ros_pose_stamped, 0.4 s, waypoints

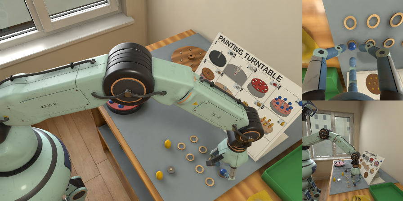R 555 -329 55, 0 0 -100, 54 84 0, 35, tips 0 -26 147, 22 13 147, -21 13 146. Base. Camera 152 -520 844, 33 56 -76, 86 -52 -1
pose: {position: {x: 0.5549, y: -0.3294, z: 0.0554}, orientation: {x: -0.283, y: -0.959, z: 0.002, w: 0.001}}
gripper: {position: 0.0345}
thumb: {thumb_x: 0.0000, thumb_y: -0.0256, thumb_z: 0.1467}
index: {index_x: 0.0218, index_y: 0.0128, index_z: 0.1470}
middle: {middle_x: -0.0214, middle_y: 0.0128, middle_z: 0.1465}
base: {forward: 0.0000, left: 0.0000, turn_left: 0.000}

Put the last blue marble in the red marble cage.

pose: {position: {x: 0.5547, y: -0.3313, z: 0.0311}, orientation: {x: -0.283, y: -0.959, z: 0.002, w: 0.001}}
thumb: {thumb_x: 0.0000, thumb_y: -0.0257, thumb_z: 0.1467}
index: {index_x: 0.0228, index_y: 0.0132, index_z: 0.1472}
middle: {middle_x: -0.0207, middle_y: 0.0122, middle_z: 0.1465}
base: {forward: -0.0001, left: 0.0000, turn_left: 0.000}
